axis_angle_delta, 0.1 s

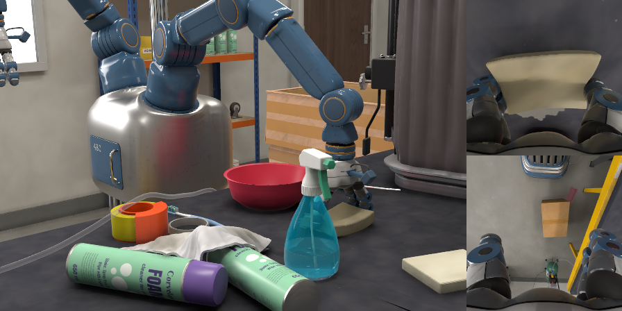R 447 8 301, 0 0 -100, 0 100 0, 115, tips 0 -72 116, 15 70 117, -15 70 117. L 12 715 32, 0 0 -100, 100 0 0, 111, tips 0 66 116, 15 -67 118, -15 -67 117. Camera 909 1520 429, -60 -77 -22, -79 62 -2

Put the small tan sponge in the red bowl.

right position: 0.0 0.0 0.0
left position: 3.1 -1.4 -0.1; rotation: 0.80 -0.58 -0.18 0.1; gripper: 9.6; thumb: 0.0 -0.3 0.1; index: 0.0 0.3 0.1; middle: 0.0 0.3 0.1
